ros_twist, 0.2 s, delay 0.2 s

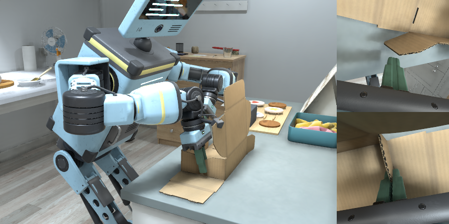R 479 -245 28, 27 -1 -96, -3 -100 0, 2. L 362 31 37, -1 -57 -82, -2 -82 57, 0. Base. Camera 780 -1100 447, -42 87 -27, 90 44 1

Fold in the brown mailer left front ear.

right_twist: {linear: {x: 0.000, y: 0.000, z: 0.000}, angular: {x: 0.00, y: 0.00, z: 0.00}}
right_gripper: {position: 0.000}
left_twist: {linear: {x: 0.043, y: -0.012, z: -0.006}, angular: {x: -0.03, y: 0.03, z: 0.00}}
left_gripper: {position: 0.000}
cmd_vel: {linear: {x: 0.000, y: 0.000}, angular: {z: 0.00}}
